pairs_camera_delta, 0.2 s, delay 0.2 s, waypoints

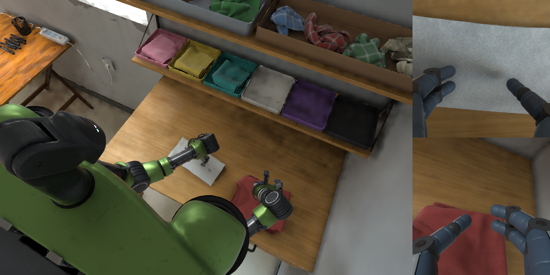R 267 191 1103, 42 -13 90, 91 4 -42, 24, tips 0 -21 146, 12 20 146, -12 20 146. L -48 104 1349, -1 51 86, -81 -51 29, 67, tips 0 43 146, 12 -41 147, -12 -42 147. Base. Camera 2017, 1 -50 -86

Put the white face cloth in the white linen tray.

R: position x=-1 y=+0 z=-1 grip=+1 thumb thumb_x=+0 thumb_y=-1 thumb_z=+0 index index_x=+0 index_y=+1 index_z=+0 middle middle_x=+0 middle_y=+0 middle_z=+0 | L: position x=+0 y=+2 z=+4 rotation rx=-0.3 ry=+0.2 rz=-0.2 grip=+1 thumb thumb_x=+0 thumb_y=+0 thumb_z=+0 index index_x=+0 index_y=+0 index_z=+0 middle middle_x=+0 middle_y=+0 middle_z=+0 | base forward=-1 left=+0 turn_left=+0.0
